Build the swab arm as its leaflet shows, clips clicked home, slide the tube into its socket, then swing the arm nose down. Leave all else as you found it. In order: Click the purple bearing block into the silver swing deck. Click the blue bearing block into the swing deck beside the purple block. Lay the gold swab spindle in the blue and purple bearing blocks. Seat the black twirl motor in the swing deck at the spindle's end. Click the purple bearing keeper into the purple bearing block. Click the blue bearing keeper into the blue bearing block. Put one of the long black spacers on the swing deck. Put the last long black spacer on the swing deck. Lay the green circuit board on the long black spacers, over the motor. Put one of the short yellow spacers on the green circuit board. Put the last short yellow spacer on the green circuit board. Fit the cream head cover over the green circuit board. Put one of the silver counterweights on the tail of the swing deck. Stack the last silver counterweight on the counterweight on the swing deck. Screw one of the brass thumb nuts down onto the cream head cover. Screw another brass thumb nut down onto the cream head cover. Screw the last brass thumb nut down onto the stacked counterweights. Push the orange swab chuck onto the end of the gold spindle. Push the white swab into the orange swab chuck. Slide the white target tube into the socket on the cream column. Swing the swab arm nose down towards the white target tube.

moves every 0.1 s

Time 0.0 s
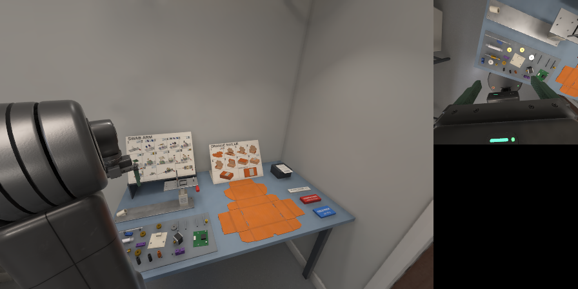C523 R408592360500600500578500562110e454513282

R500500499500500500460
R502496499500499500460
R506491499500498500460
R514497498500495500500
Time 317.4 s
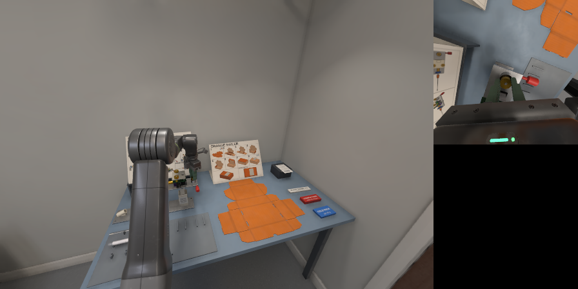C523 R463628428499600500556500417023e455537341

R500499499500556500500
R500499499500544500500
R500499499500480500500
hold
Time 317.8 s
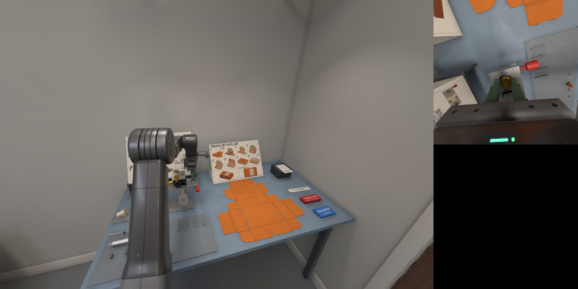C523 R463628428499600500519500402024e455537341

hold
hold
hold
R500499498501498500510
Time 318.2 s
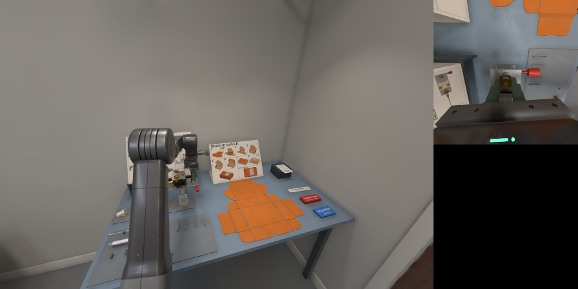C523 R463628428499600500535500406023e455537342

hold
hold
R499499498500499500500
hold
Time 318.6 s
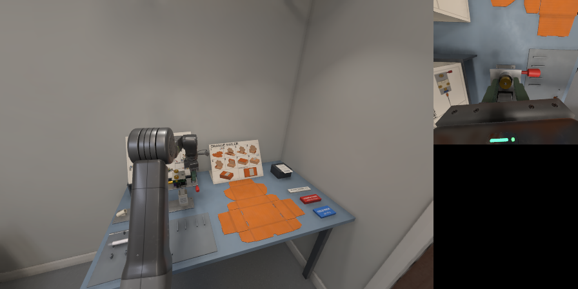C523 R463628428499600500536500407033e455537341

R500499499
R500495499
R500488499
R500481492500500501500
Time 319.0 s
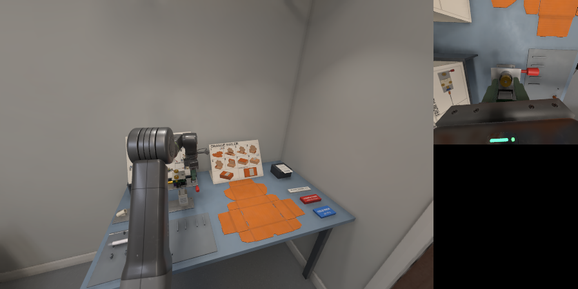C523 R463625428499600500536500407033e455536340

R502479480499500503500
R501483465498501506500
R499493453497501509500
R496503446496501510500
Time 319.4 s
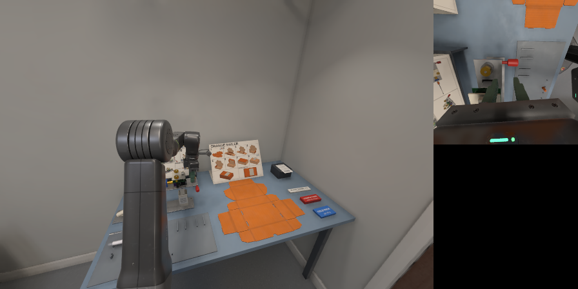C523 R463620412489599497535501406033e457529330

R494510445495502511500
R493514446495502512500
R492518447495502512500
R491520448496501512500
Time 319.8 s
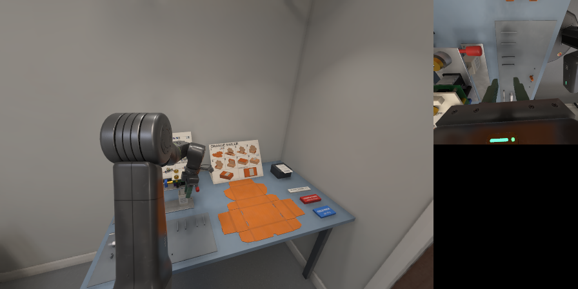C523 R460627390472596491532501405033e460522318

R489522449496501511500
R489524450496502511500
R488526452496502512500
R486528454496501512500
